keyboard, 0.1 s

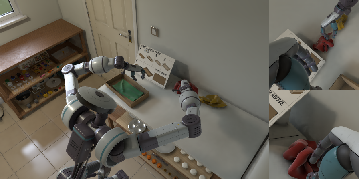R 352 1437 1409, 5 95 30, 24 -30 92, 22, tips 21 37 153, 30 79 154, 6 79 154. L -37 1292 1433, 17 98 4, -95 17 -25, 38, tips 21 -29 153, 30 -88 155, 6 -87 155. Base. Camera 2293, -4 71 71, 100 6 0

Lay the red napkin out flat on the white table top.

R> r1 w2 k1 e4
